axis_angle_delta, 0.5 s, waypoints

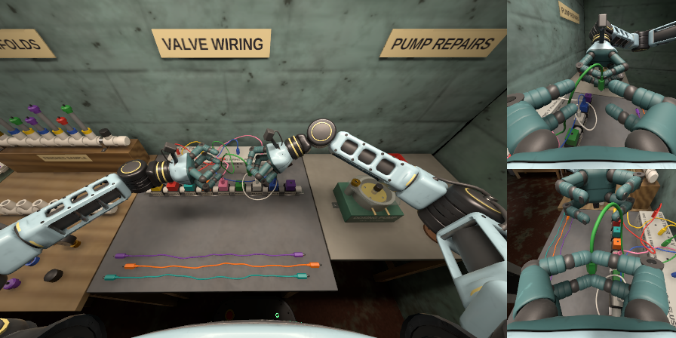R 446 19 215, -14 85 -51, 99 14 -3, 0, tips 19 -6 107, 19 7 107, -19 4 107, -19 -5 107. L 455 87 244, 21 -98 0, -98 -21 0, 38, tips 19 27 112, 19 -27 112, -19 -27 112, -19 27 112. Base. Head 0 49. Camera 132 0 590, 66 0 -75, 0 -100 0

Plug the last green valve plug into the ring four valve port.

right position: 0.6 1.0 1.0; rotation: 0.93 -0.23 0.27 5.5; thumb: 0.0 1.1 -0.9; index: 0.0 -1.7 -1.6; middle: 0.0 -1.7 -1.6; ring: 0.0 1.7 -1.6
left position: 0.0 -0.7 -0.1; gripper: 3.9; thumb: 0.0 0.0 0.0; index: 0.0 0.0 0.0; middle: 0.0 0.0 0.1; ring: 0.0 0.1 0.0
base: 0.0 0.0 0.0
